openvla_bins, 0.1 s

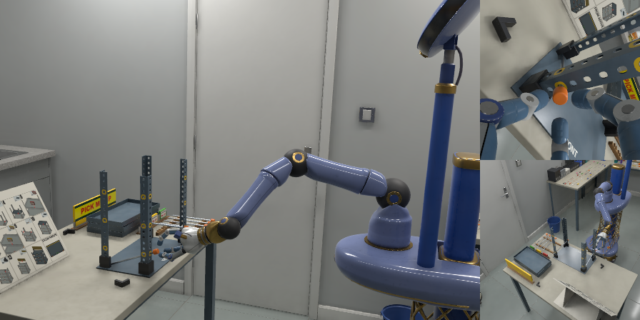R -254 298 1699, -88 33 35, 8 -62 78, 27, tips 0 -22 147, 19 11 147, -18 10 146. Base. Camera 738, 3 -98 -20

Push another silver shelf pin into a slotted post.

126 129 129 128 128 128 47 128 128 128 128 128 128 128 128 128 128 128 128
